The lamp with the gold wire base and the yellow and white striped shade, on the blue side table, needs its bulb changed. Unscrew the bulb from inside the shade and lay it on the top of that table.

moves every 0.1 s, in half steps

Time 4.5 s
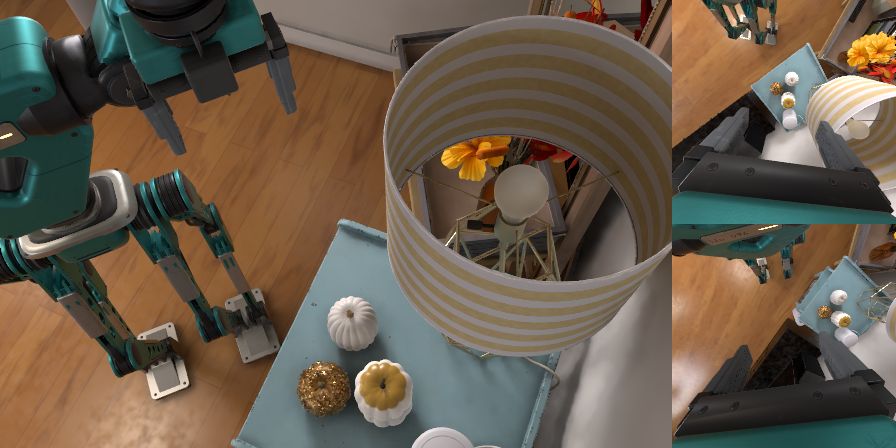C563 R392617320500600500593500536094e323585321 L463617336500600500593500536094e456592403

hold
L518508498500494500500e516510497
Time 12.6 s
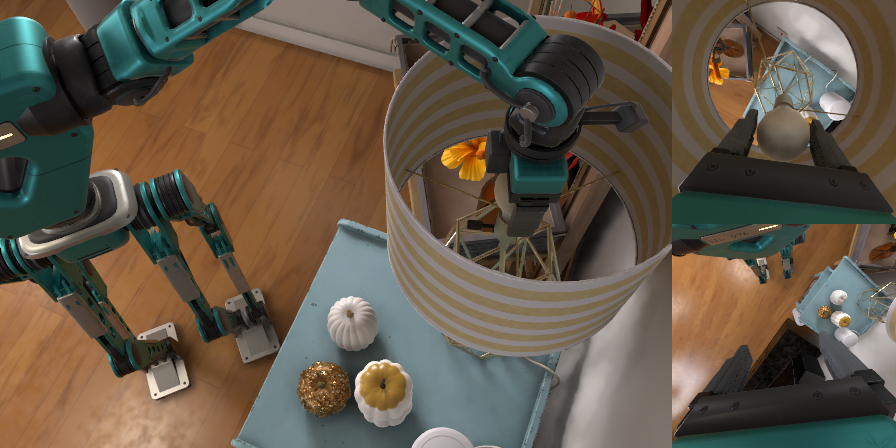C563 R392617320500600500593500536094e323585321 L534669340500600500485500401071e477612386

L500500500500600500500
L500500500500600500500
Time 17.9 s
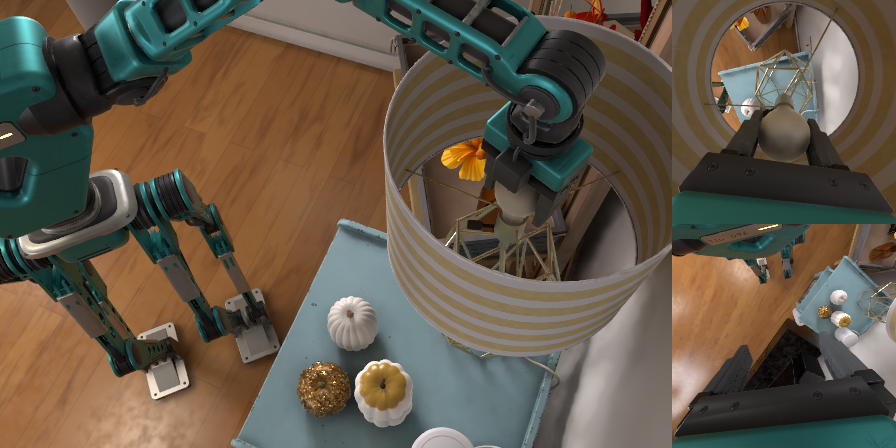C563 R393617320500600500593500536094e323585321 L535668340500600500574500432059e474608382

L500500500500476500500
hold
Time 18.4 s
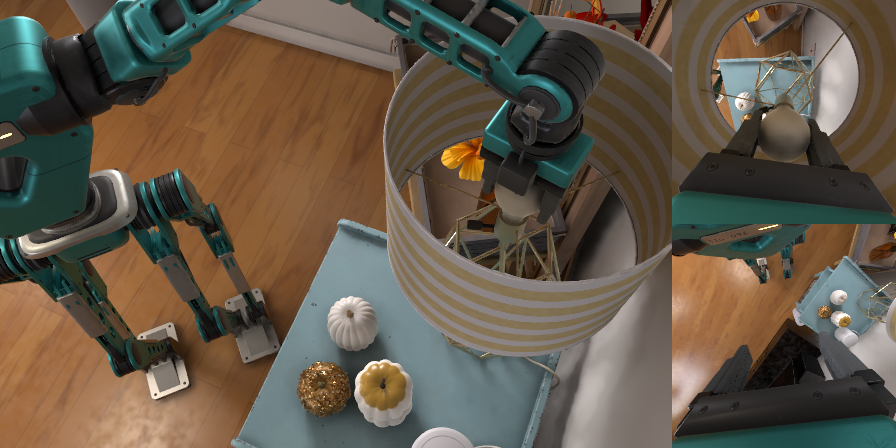C563 R393617320500600500593500536094e323585321 L535668340500600500581500441059e474608382

hold
hold
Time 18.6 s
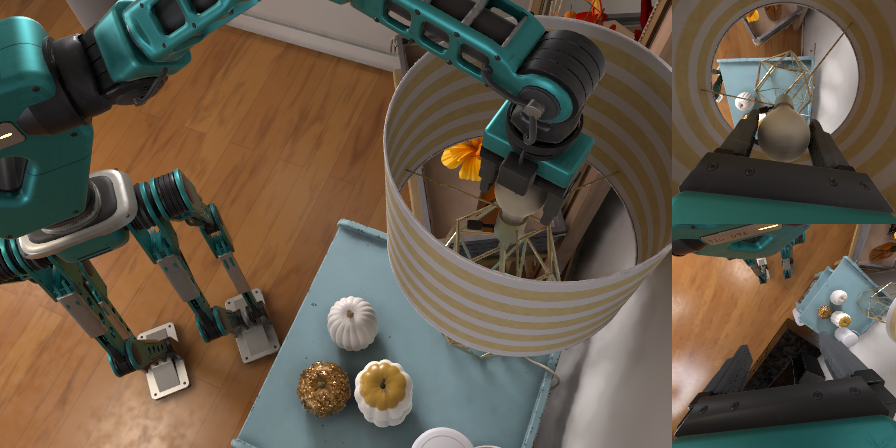C563 R393617320500600500593500536094e323585321 L535668340500600500581500441070e474608382

L500500500500508500500
L500500500500536500500
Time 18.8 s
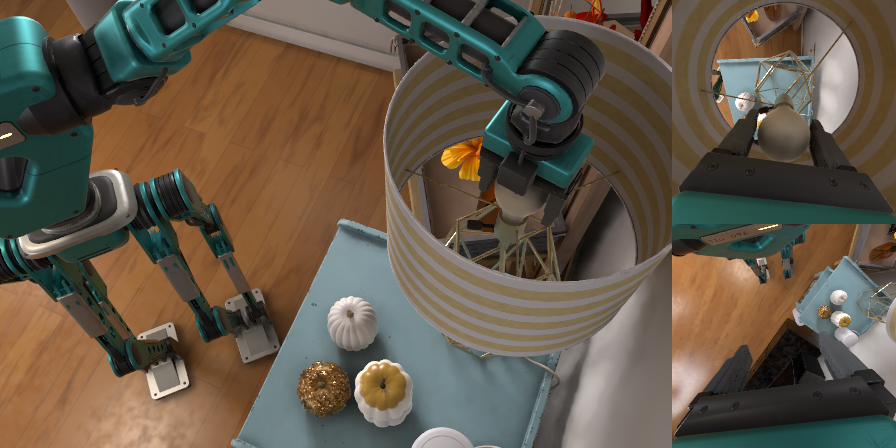C563 R393617320500600500593500536094e323585321 L535668340500600500579500439070e474608382

L500500500500564500500
L500500500500586500500
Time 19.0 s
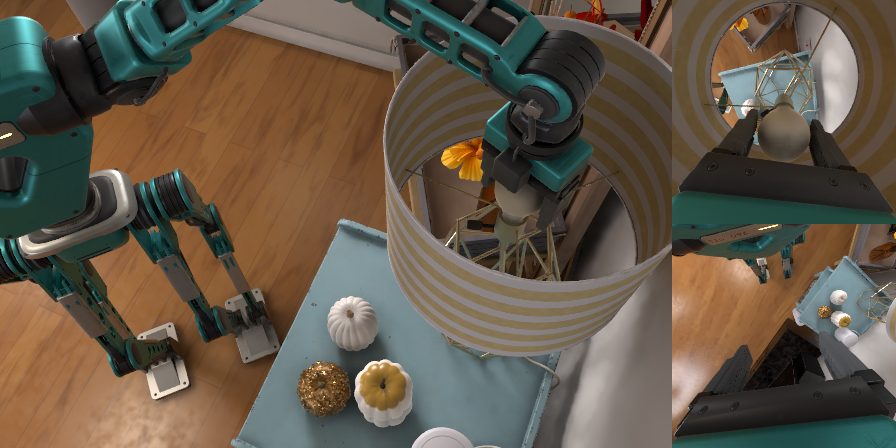C563 R393617320500600500593500536094e323585321 L535668340500600500562500422070e475609383

L500500500500600500500
L500500500500604500500
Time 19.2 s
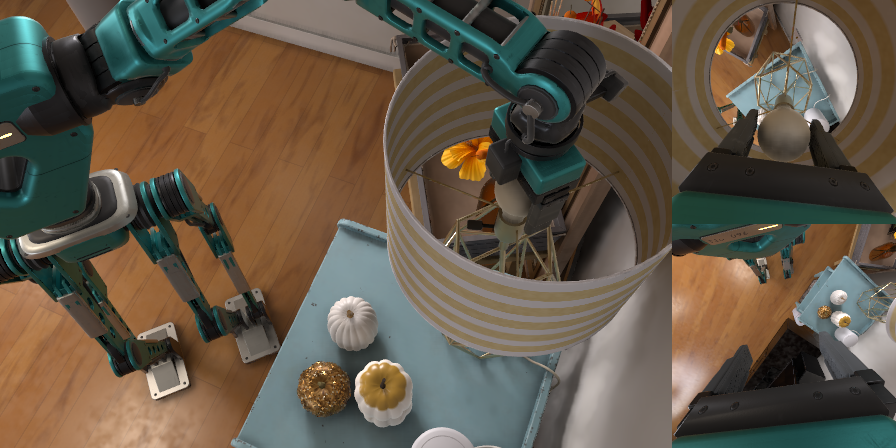C563 R393617320500600500593500536094e323585321 L535668340500600500528500404070e476610385

L500500500500604500500
L500500500500604500500
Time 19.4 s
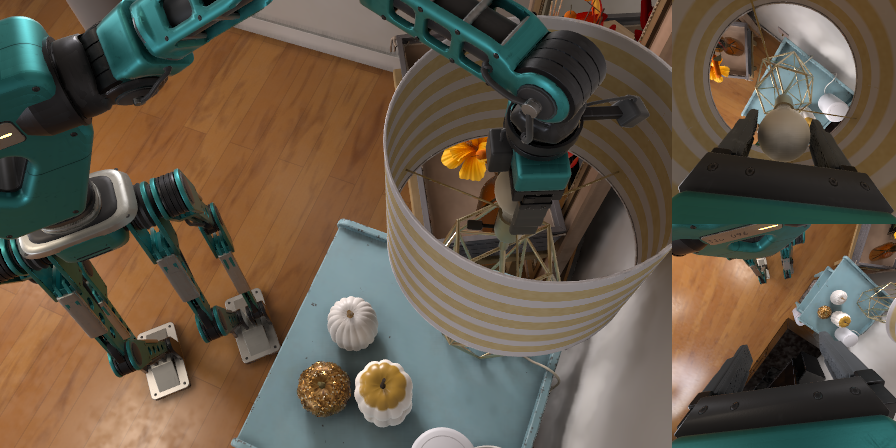C563 R393617320500600500593500536094e323585321 L535668340500600500488500401070e477612386

L500500500500604500500
L500500500500606500500
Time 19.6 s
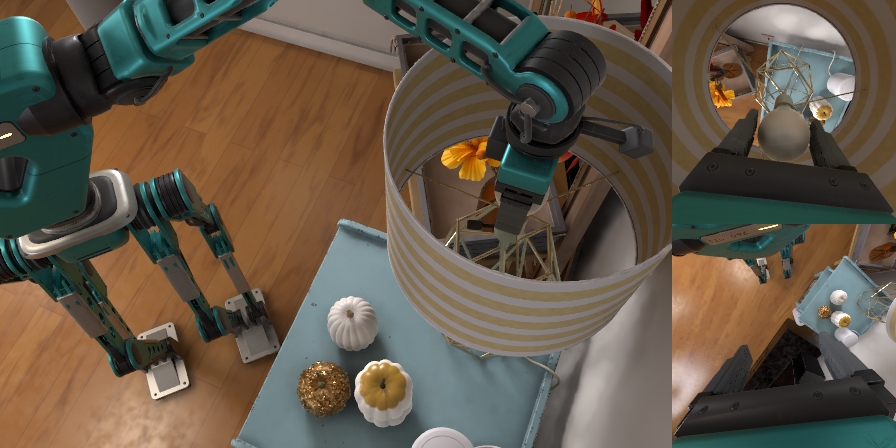C563 R393617320500600500593500536094e323585321 L535668340500600500450500413070e478613387

L500500500500606500500
L500500500500604500500
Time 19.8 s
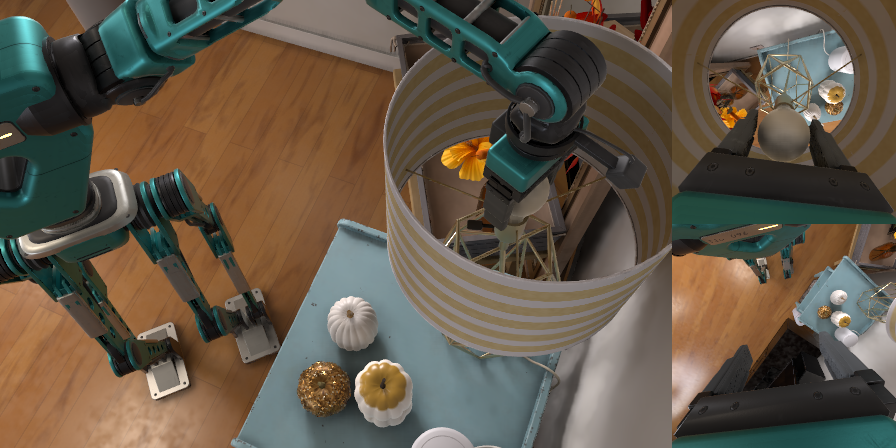C563 R393617320500600500593500536094e323585321 L535668340500600500420500440070e479615388

L500500500500604500500
L500500500500604500500
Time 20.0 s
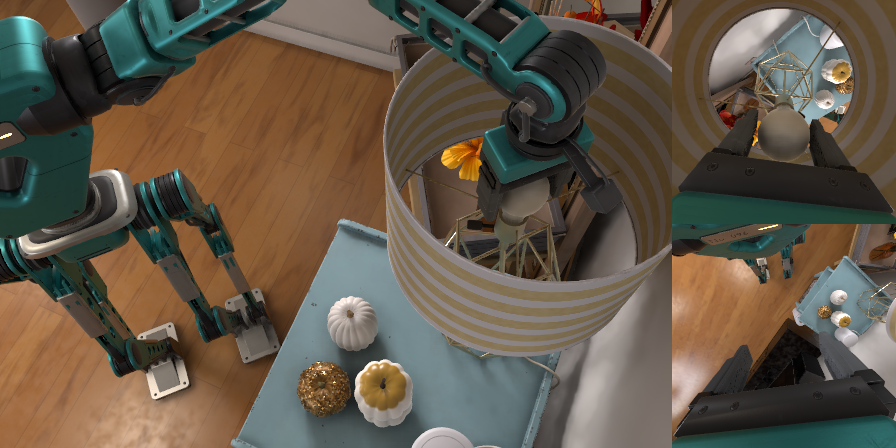C563 R393617320500600500593500536094e323585321 L535668340500600500403500476070e480616389

L500502500500604500500
L500500500500604500500
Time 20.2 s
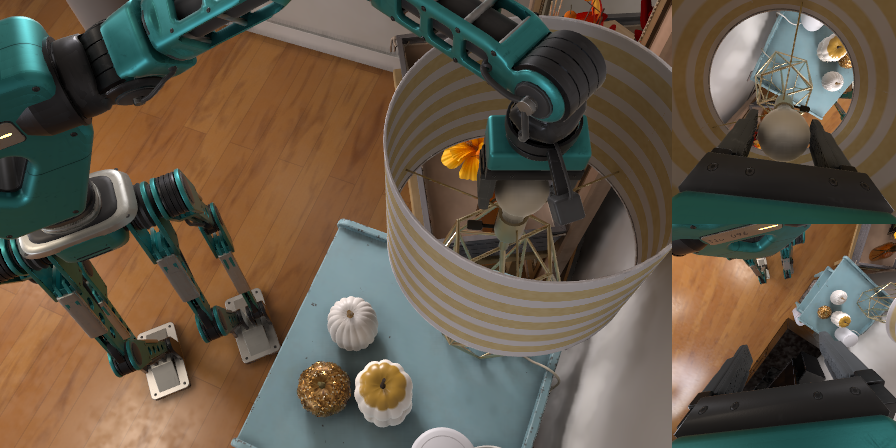C563 R393617320500600500593500536094e323585321 L535668340500600500401500516070e481617390

L500500500500606500500
L500500500500606500500
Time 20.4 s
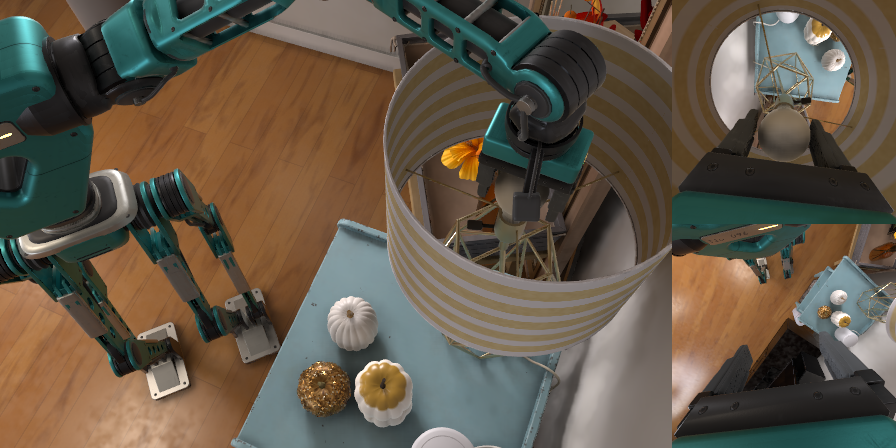C563 R393617320500600500593500536094e323585321 L535668340500600500416501554070e481618391

L500500500500604502500
L500500500500604500500
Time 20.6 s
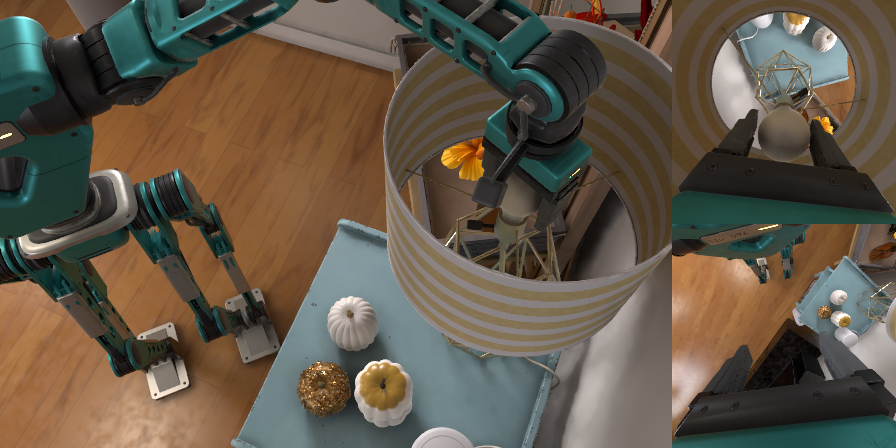C563 R392617320500600500593500536094e323585321 L535668340500600500444500583070e482620391

L500500500500602500500
L500500500500596500500
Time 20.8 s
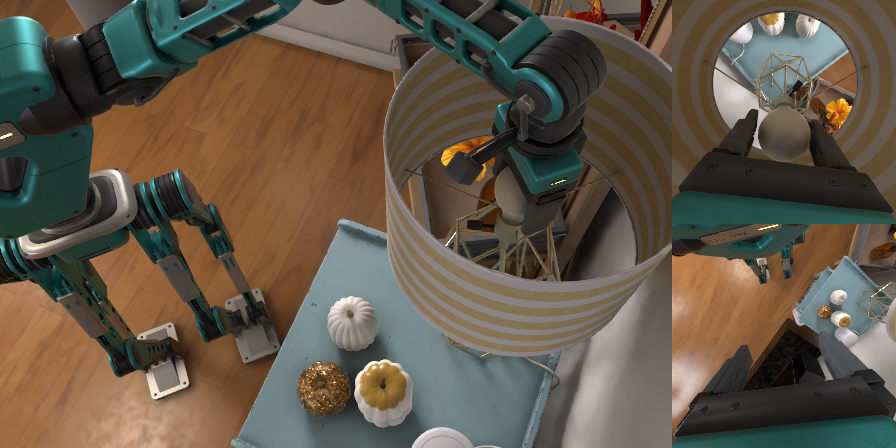C563 R393617320500600500593500536094e323585321 L535668340500600500480500598070e482621391

L500502500500580500500
L500500500500544500500
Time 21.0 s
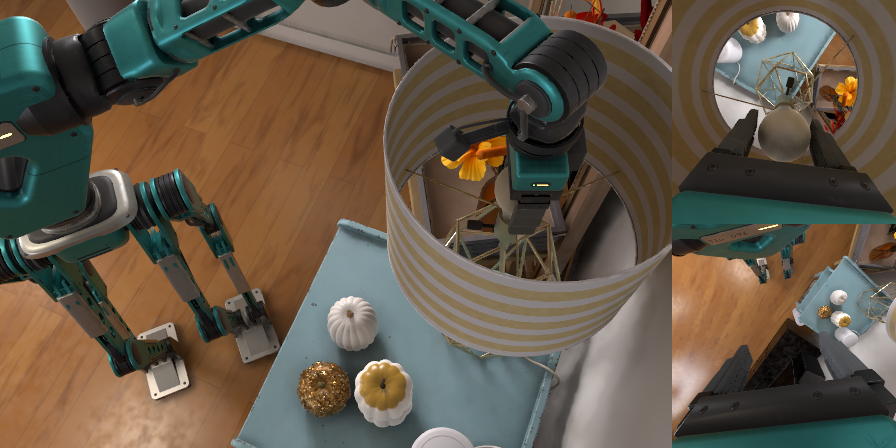C563 R393617320500600500593500536094e323585321 L535668340500600500512500599070e483621392

hold
hold
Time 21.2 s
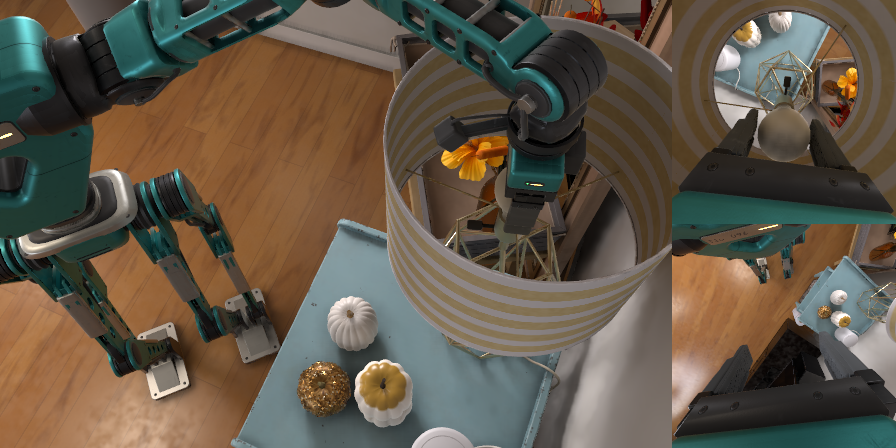C563 R393617320500600500593500536094e323585321 L535668340500600500518500598070e483622392

L500500500500500500496
hold
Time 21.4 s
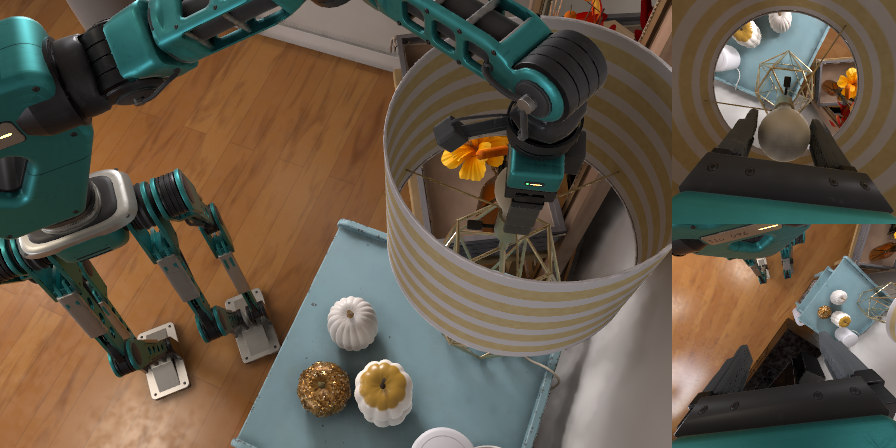C563 R393617320500600500593500536094e323585321 L535668340500600500518500598070e483621392

hold
L500500500500500500496
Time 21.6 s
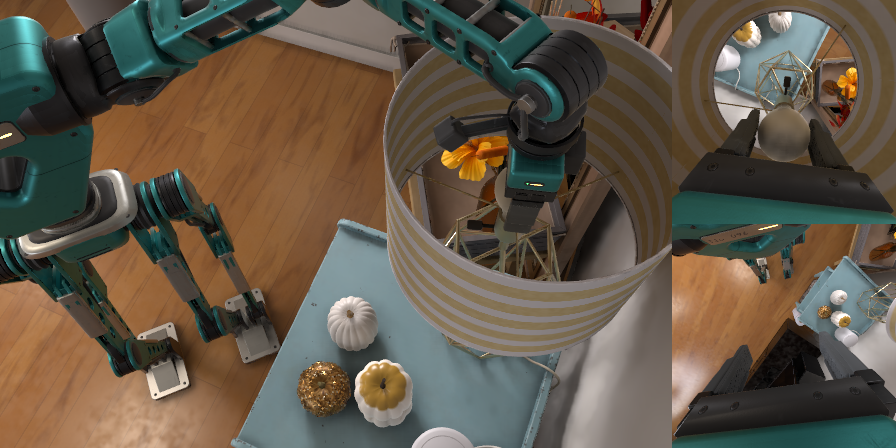C563 R393617320500600500593500536094e323585321 L535668340500600500518500598062e483621392

hold
L500500500500500500496
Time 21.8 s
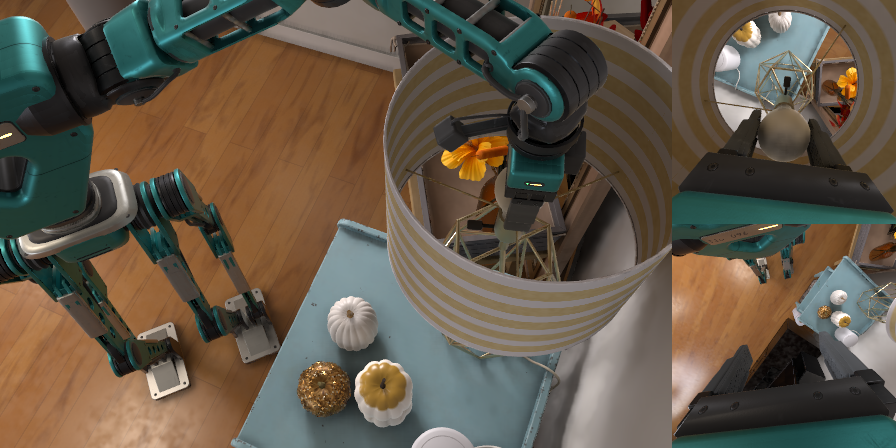C563 R393617320500600500593500536094e323585321 L535668340500600500518500598060e483621392

hold
L500500500500500500496
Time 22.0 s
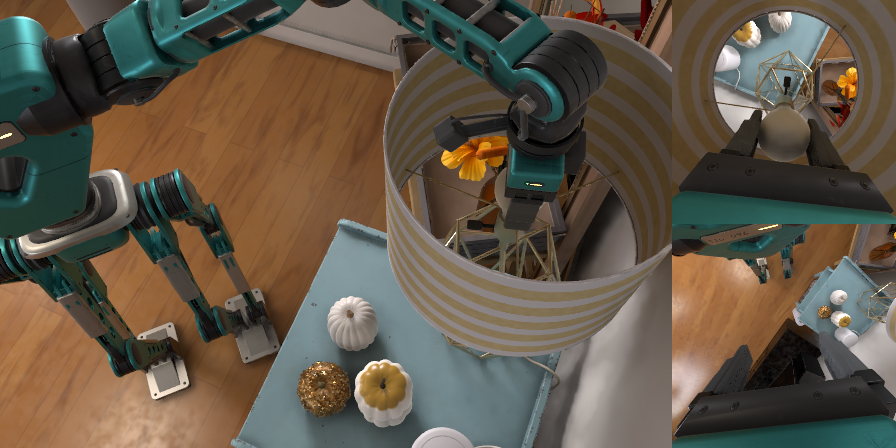C563 R393617320500600500593500536094e323585321 L535668340500600500518500598059e483621392

hold
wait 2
L500500500500482500500
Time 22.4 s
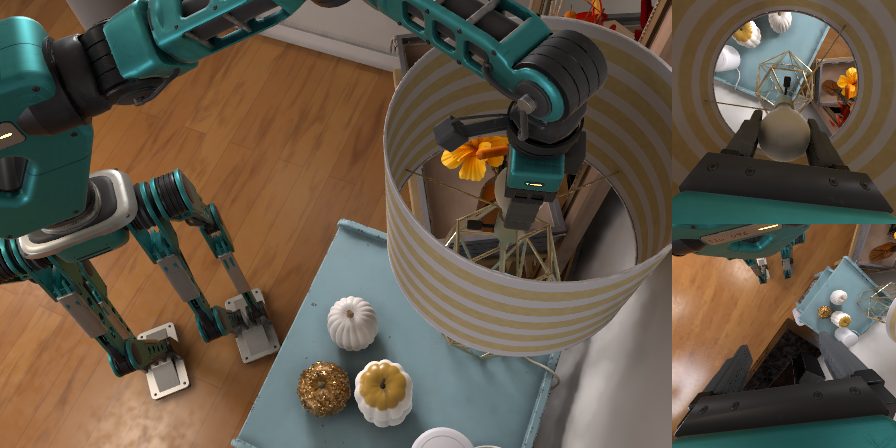C563 R393617320500600500593500536094e323585321 L535668340500600500518500598059e483622392

L500500500500456500500
L500500500500428500500
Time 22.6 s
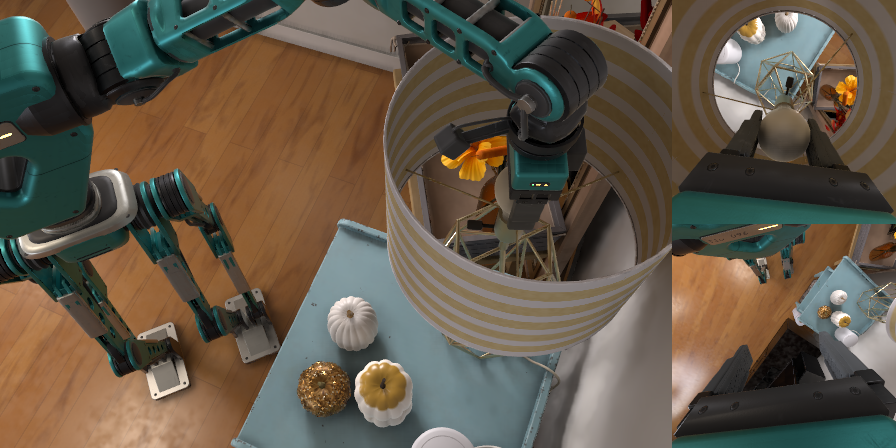C563 R392617320500600500593500536094e323585321 L535668340500600500502500600059e482621392

L500498500500408500500
L500498500500398500500e498496498
